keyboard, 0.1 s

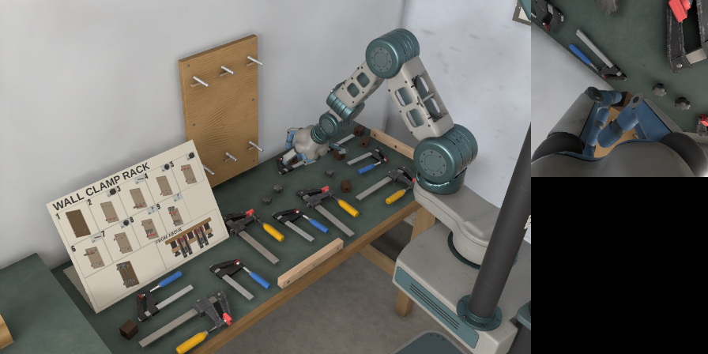R 99 1016 1422, -37 80 47, -79 0 -62, 23, tips 0 -8 157, -23 0 98, 0 34 163, -41 0 157. Base. Camera 1119, 0 61 79, 100 0 0

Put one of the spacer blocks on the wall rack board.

> a17 r4 s8 q1 x15
